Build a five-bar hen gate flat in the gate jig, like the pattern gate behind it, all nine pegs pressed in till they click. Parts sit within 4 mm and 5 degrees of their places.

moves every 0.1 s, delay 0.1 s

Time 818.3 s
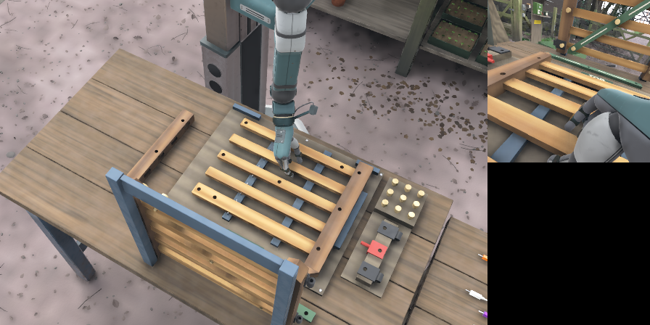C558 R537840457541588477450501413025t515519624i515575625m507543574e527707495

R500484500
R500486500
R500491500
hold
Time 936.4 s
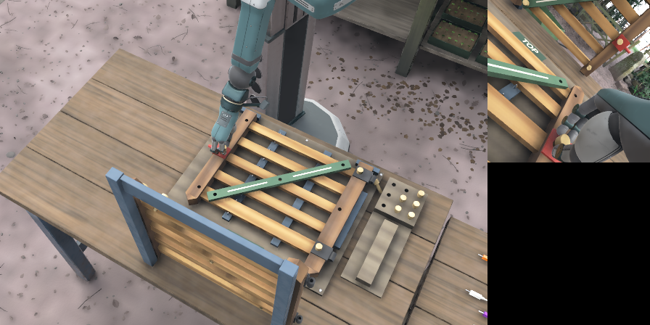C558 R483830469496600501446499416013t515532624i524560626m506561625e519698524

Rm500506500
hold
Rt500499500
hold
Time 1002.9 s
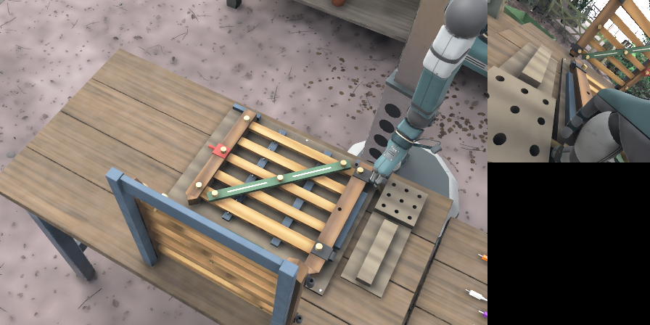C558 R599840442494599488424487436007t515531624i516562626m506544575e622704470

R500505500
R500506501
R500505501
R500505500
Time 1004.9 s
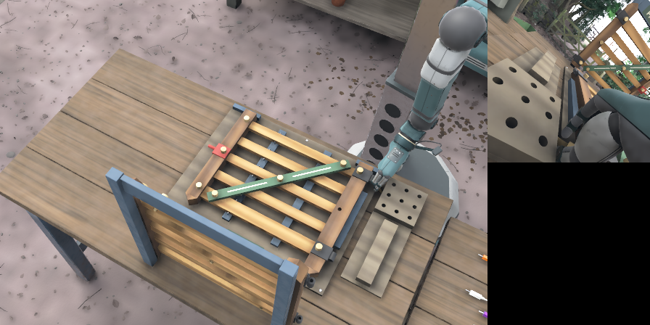C558 R599843442481597484433476430007t515531624i516562626m506544575e621711468

R500501500
hold
hold
hold
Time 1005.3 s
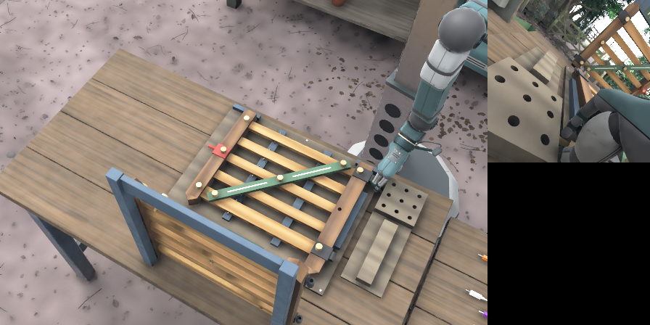C558 R600844442481597485433476430007t515531624i516562626m506544575e621711468

R500501501
hold
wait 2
Rt500505500i500494500
hold
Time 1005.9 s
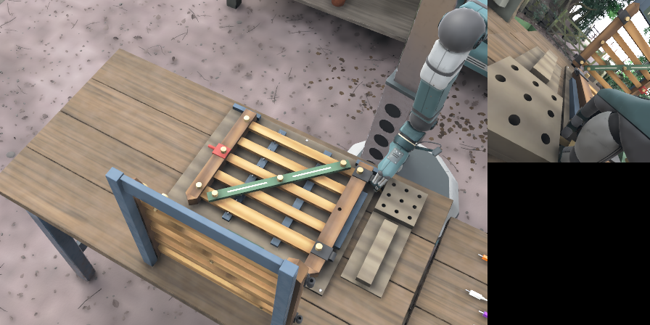C558 R600844442481597485433476430007t515531624i516562626m506544575e621712468

Ri501493499
Rt500504500i501492499
R500501500500500500500t500504500i501493499
Rt500502499i501496498
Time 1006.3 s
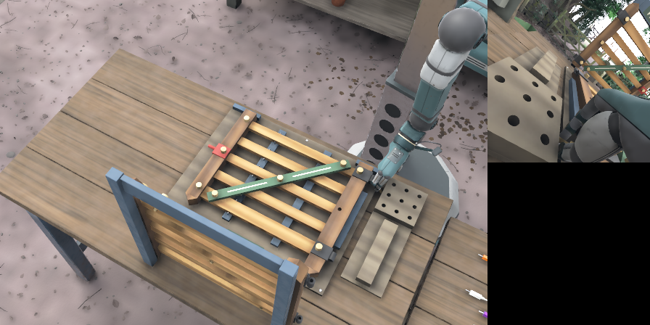C558 R599844442481597485433476430000t515535625i516557626m506544575e621712468

Rt500506498i501493497m500500498
Rt501510496i502489495m500500497
Rm500500497
Rm500500497
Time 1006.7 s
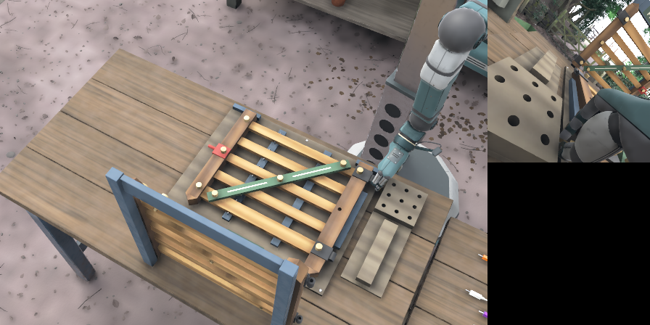C558 R599844442481597484433475430000t516536624i516556625m506544572e621712467

Ri502490497m500500497
Rm500500497
Rm500500497
R501500501
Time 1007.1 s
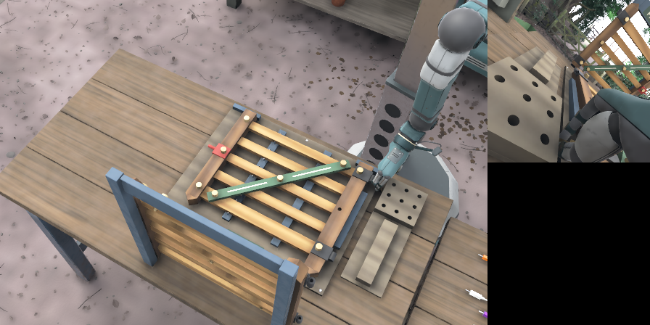C558 R599844442481597484433475430000t516536624i517555626m506544569e621712468

R501498501m500500497
R501497503
R502497505m500500497
R503496505
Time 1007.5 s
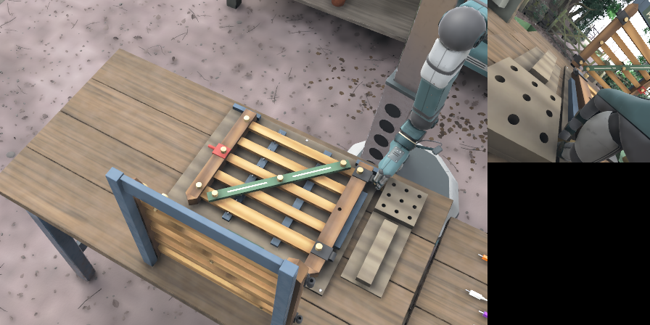C558 R600843443481597485433476430000t516536624i517555626m506544566e621711468

R503494505500500500500m500501497
R502491504
R501488502
R501487501
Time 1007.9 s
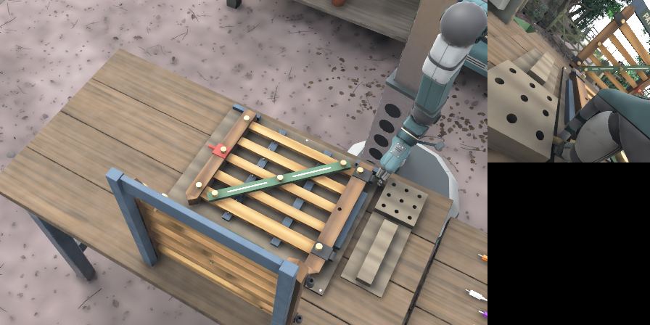C558 R601840445481597485433476430000t515536624i517555626m506545563e621708469

R500486500
R500485500
R500483500
R500487500
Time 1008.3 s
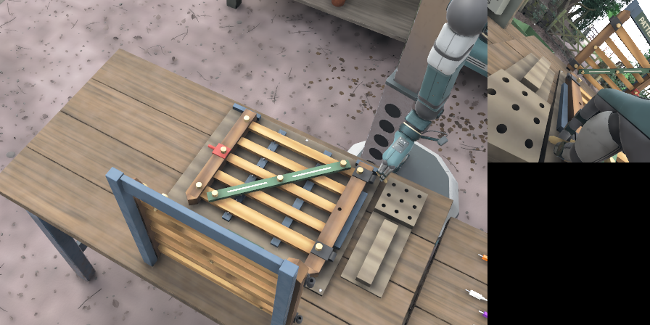C558 R601833445481597485433476430000t515536624i517555626m506545563e623702471

R500494500
hold
R500500500
Rt502509497
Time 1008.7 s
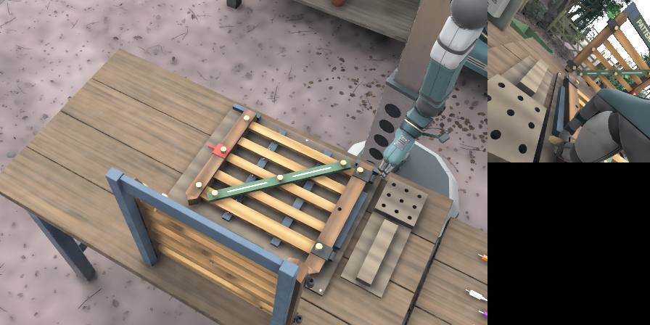C558 R601831445481597485433476430000t515536624i517555626m506545563e625698472

R498497498501498502500
R493491494502496505500
R486490488504492509500
R481494482506488514500
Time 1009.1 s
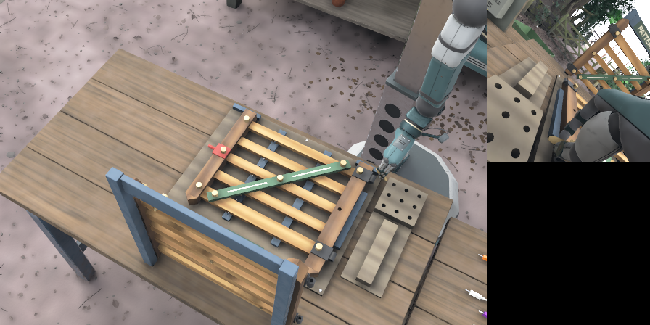C558 R599828443476596486437474427000t516536624i517555626m506545563e625697473

R477498479508486517500
R475500478509486518500
R475500478509487518500
R476500479509487519500
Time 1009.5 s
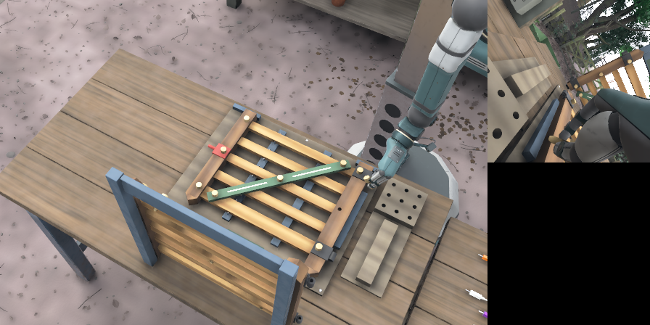C558 R588827434455589491460471413000t516536624i517555626m506545563e625699471

R476500479509488519500
R476501480509489519500
R476501481509489519500
R477502482509490519500
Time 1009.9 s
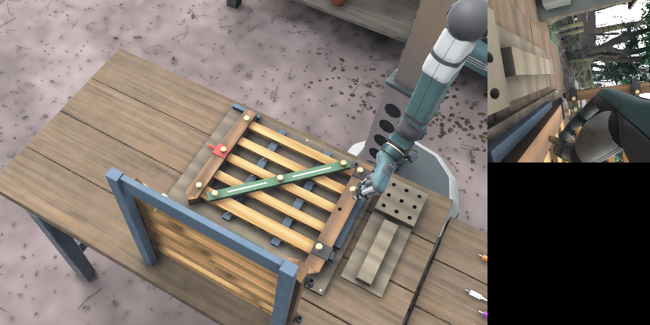C558 R576827426433574493484477404000t516536624i517555626m506545563e624704469

R481502484508492517500
R485502488506494513500t503509497
R491501493504496508500
R496501497
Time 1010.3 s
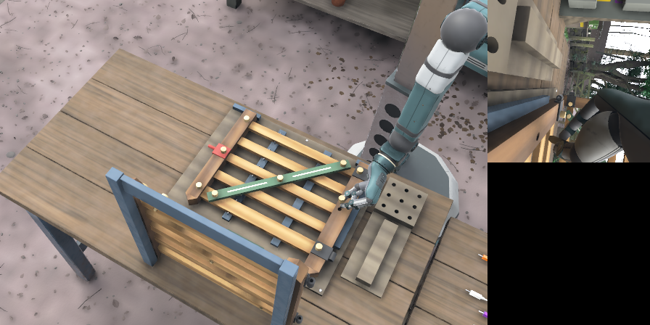C558 R568827420419558492500486401000t516536624i517555626m506545563e622711467

hold
R501499500500500500500
hold
R500502501
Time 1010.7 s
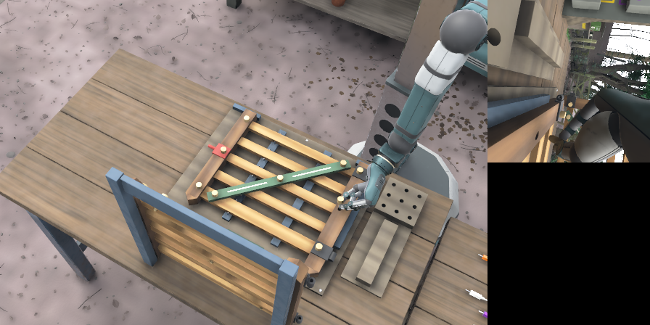C558 R567827419418557492501487401000t517536624i517555626m506545563e622712466

R500506501
R500508501
R500508501
R501507501
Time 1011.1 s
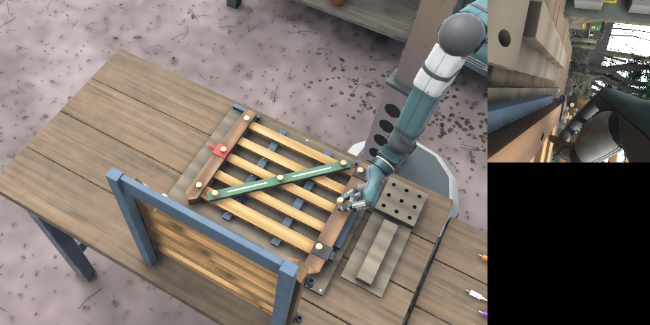C558 R567829419418557492500487401000t517536624i517555626m506545563e621714466

hold
hold
hold
R499501500
R499503499
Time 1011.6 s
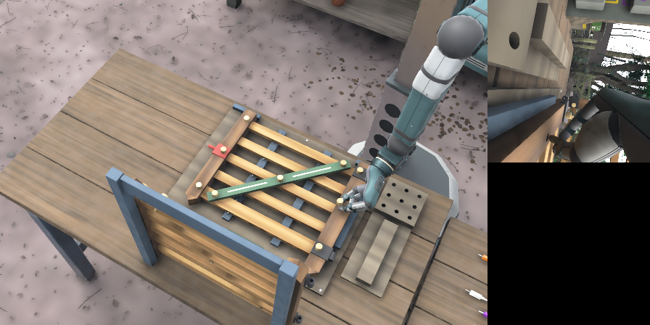C558 R567831420418557492500487401000t517536624i517555626m506545563e621715466

R500504499
R501504500
R501505500
R501505499
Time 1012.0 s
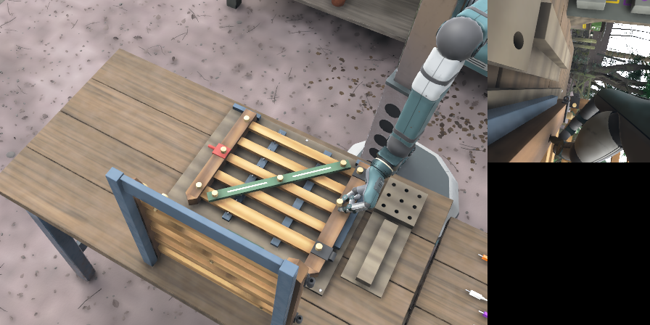C558 R567832420418557492500486401000t517537623i517555626m506545563e621716465

R501504499t499506498
R501502499
R501501500t497499502i499500501m500499512
Rt498499502
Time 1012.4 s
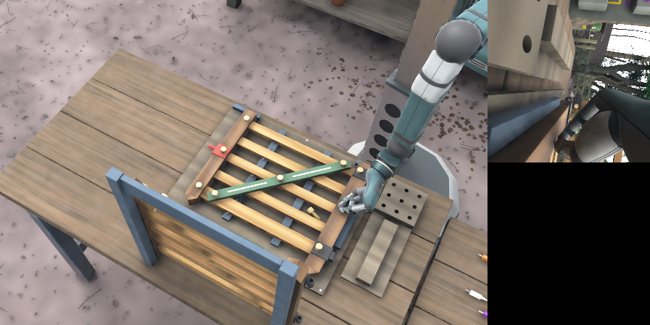C558 R568834419418557492501487401000t517540623i517551624m506545563e620718465

Rt499501502
Rt499504500
Rt500503499i500497499
Rt500507498i501492498m500500498
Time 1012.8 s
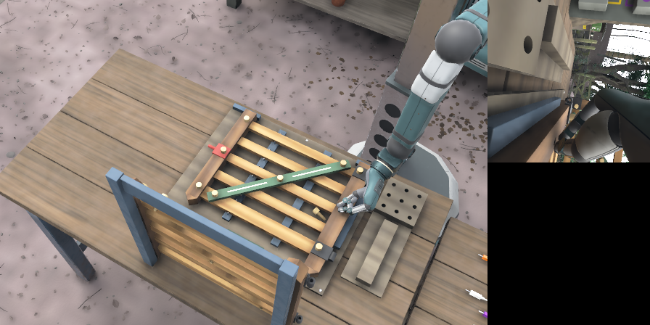C558 R568834419418557492501487401000t515539625i516552626m506544574e620718465

Rt500504498i501494498m500500497
Rt500504499m500500497
Rm500500497
Rm500500497
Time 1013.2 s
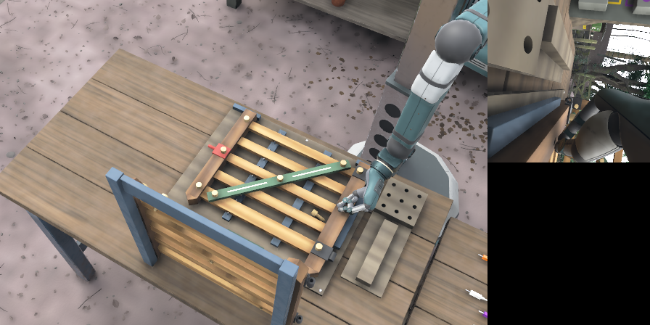C558 R568834419418557492501487401000t515540624i517551625m506544572e620718465

Rm500500497
R500499500
Ri501496499
Rt500504498
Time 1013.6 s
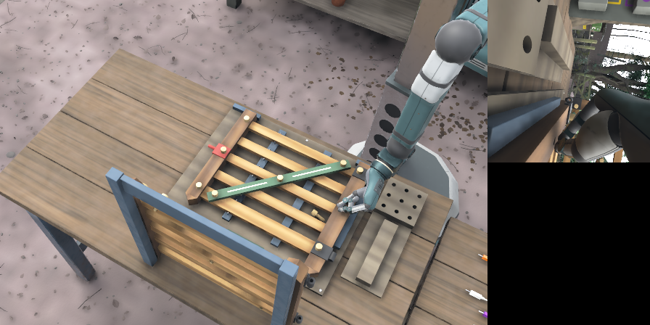C558 R568834419418557492501487401000t515540625i517551625m506544569e620718465

hold
hold
Rt500503499
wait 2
R500491500
R500484500
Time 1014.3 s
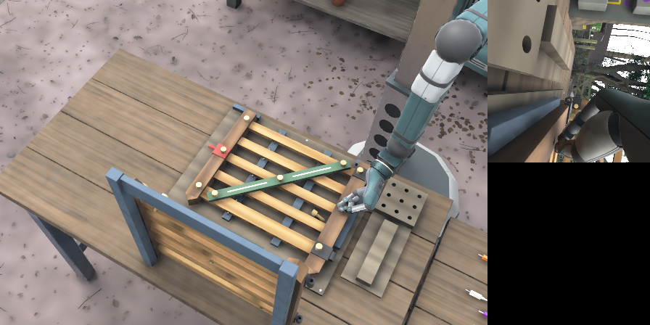C558 R568834419418557492501487401000t515539624i517551625m506544568e620718465

R500488500i500497499
R500496500
hold
Ri501497499
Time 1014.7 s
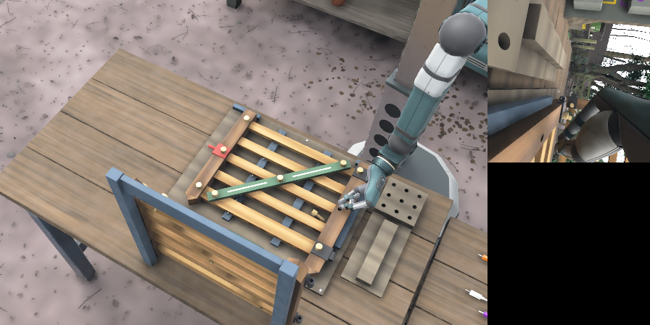C558 R568829419418557492501487401000t515539624i517551625m506544568e621714466

R501500501
Rt500497500i500506501
R500500500t500483503i498521504m500500502
Rt499465503i498541502m500500504
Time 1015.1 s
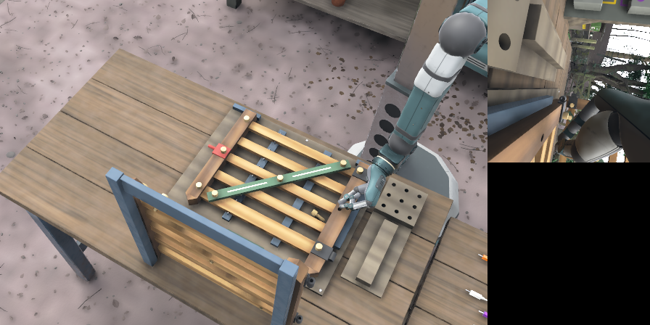C558 R568829419418557492501487401000t515539624i517552626m506544568e621714466

Rt501457500i499548497m500500505
Rt501467497m500500502
Rt500478495i500519495m500500502
Rt500489497
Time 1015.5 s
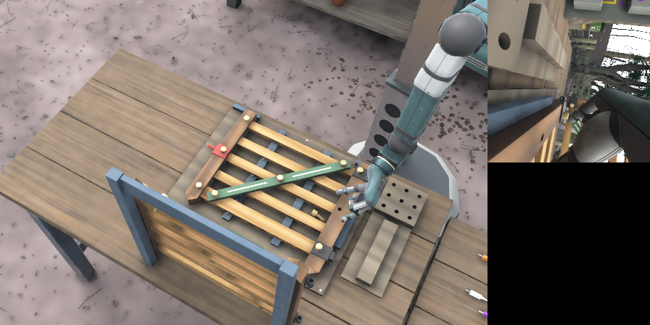C558 R568829419418557492501487401058t515498626i515600626m506544573e621714466

Ri500502499
Rt500502500i500496501m500500501
R509500496500498499500t500516501i500482499
R521500491501496498500t500515501i500482497
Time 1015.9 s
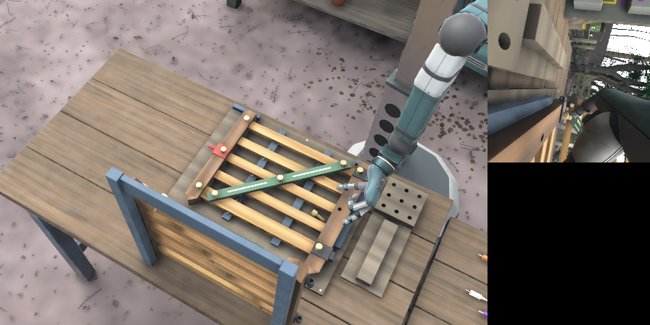C558 R568829419418557492501487401071t515488623i515605624m506544574e621714466

R535500487502494497500t500513497i500485492
R546500483502492496500t500510491i501487484
R552499480502491495500t501512483i501489487
R555500480502490495500t500509486i501490492
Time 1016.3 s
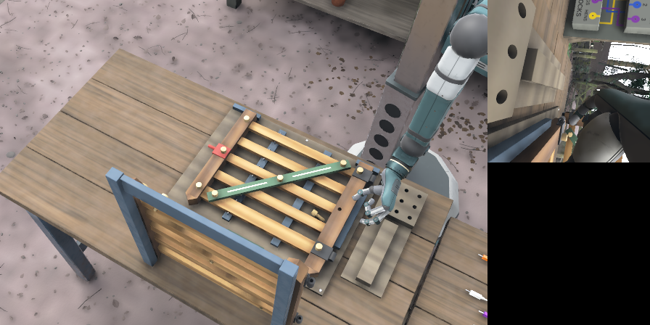C558 R582829414422561486509489401041t515507621i516582616m506544574e628711462

R556500482503490495500t501511490i501491498
R556500484503490495500t501511496i501495499
R557500486503490495500t501510499i500495500
R558500488503490495500t500503499i501496499
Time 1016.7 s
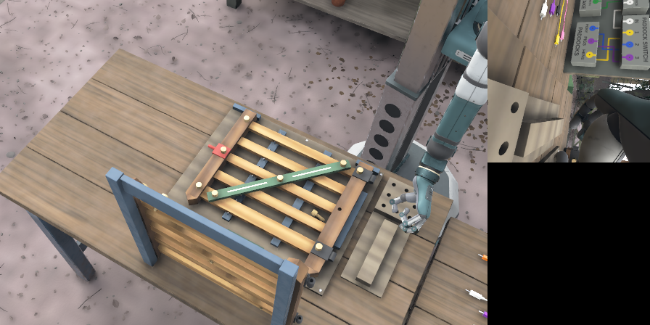C558 R605830406429567478522491403022t517520607i517570608m506544574e639707456

R559500491504490495500t499495500i500499500
R559500494504490495500t500499500i500498500
R559500497504489496500t501503500
R559500499504489496500t501504500
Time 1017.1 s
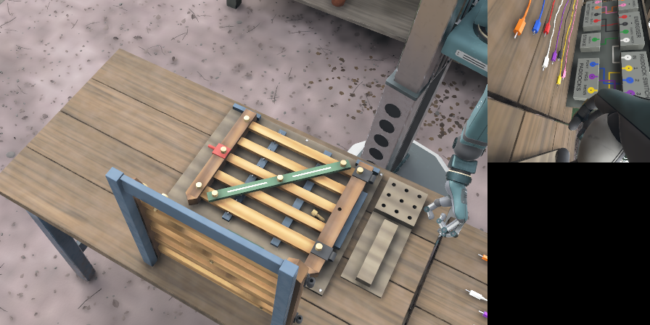C558 R627830402437572472535494406019t517522606i518567607m506544574e653703451

R559500501504489496500t500504500
R557500503504490496500t501510496i502489495m500500498
R548500503504491496500t500501499i500498499m500499500
R537500502503493497500t500499501i500502501m500500501
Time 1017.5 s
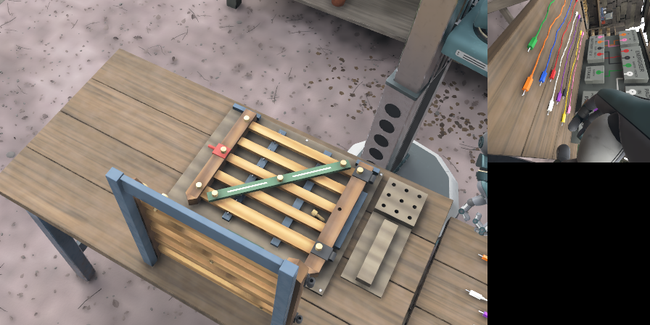C558 R655830402447578467551498414011t517528606i518564607m506544574e667699450

R522501501502496498500t500497502m500500501
R509500500t500499501
R503500500
R501500500
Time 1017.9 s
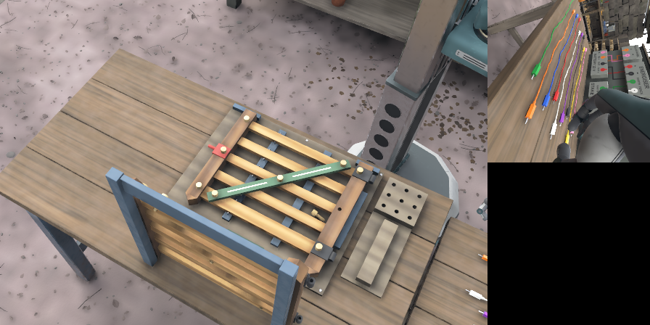C558 R666830402451580466556499417012t518528606i518566608m506543574e673698450

hold
B497500502
B489500507
B478500514
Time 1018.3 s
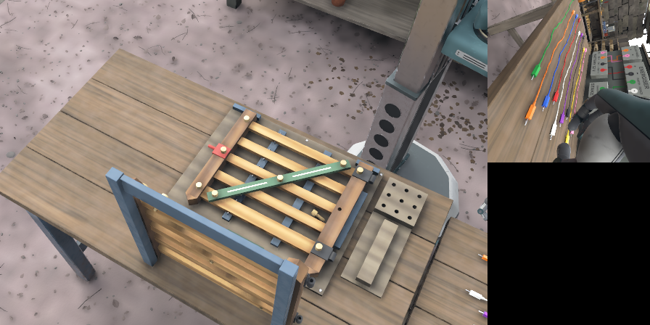C558 R666830403451580466556499417012t518528606i518566608m506543574e673698450

B468499521
B459499527
B451499531
R500500501 B444498535
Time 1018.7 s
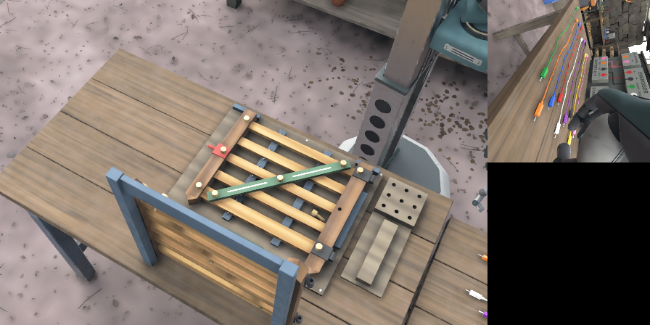C558 R664830411453580463561499421012t518528606i518566608m506543574e668698459

B439498540
B435498541
B433497542
B433497544
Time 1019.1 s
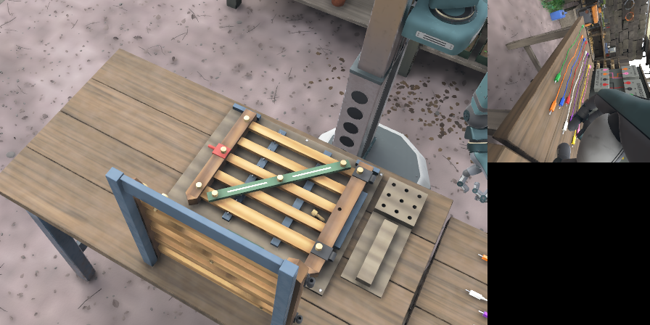C558 R657830427458580458569499428012t518528606i518566608m506543574e656698475

R501500500 B433497542
B436498539
B440498537
B445498535
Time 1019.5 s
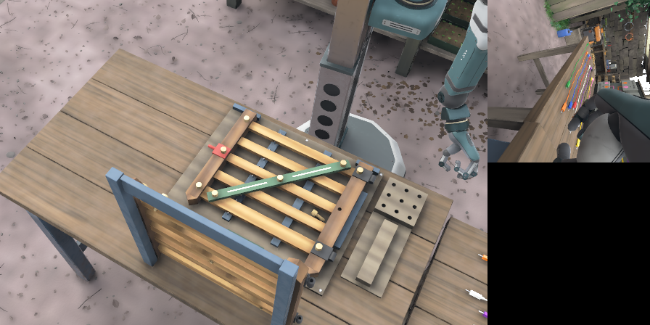C558 R648830445464580453578499438012t518528606i518566608m506543574e641698491

B453498531
R500500499 B462499524
B470499518
B480499512
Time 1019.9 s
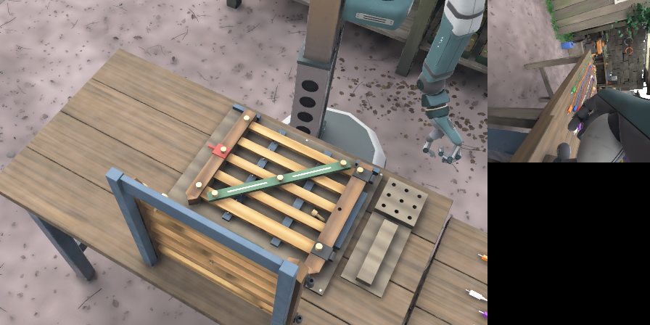C558 R640830456469580450584499446012t518528606i518566608m506543574e628698502

B490499506
B496499498
B494500491
B488500482
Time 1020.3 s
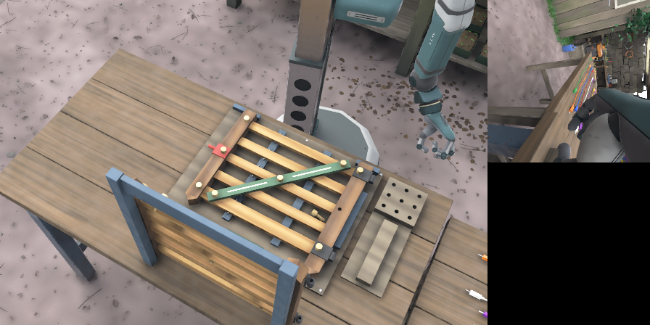C558 R637830459470580449585499447012t518528606i518566608m506543574e624698505

B482500474
R498499500 B476500465
B470501455
R499500500 B465501447
